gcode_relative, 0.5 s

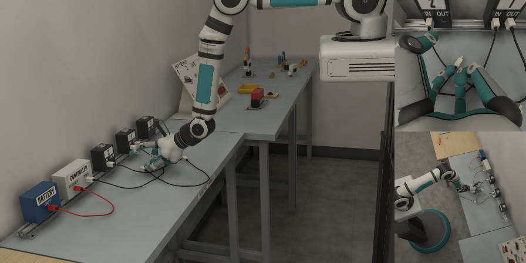R 730 43 36, 82 -9 -56, -51 -54 -67, 61, tips 0 -74 147, -13 4 122, 12 17 147, 13 -17 92, -19 -7 146. Base. Camera 178 1300 610, 27 -91 -33, -96 -26 -7

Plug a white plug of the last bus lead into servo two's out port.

G91 G1 X3.1 Y5.2 Z3.5 A0.0 B0.8 C-10.4 S61.5
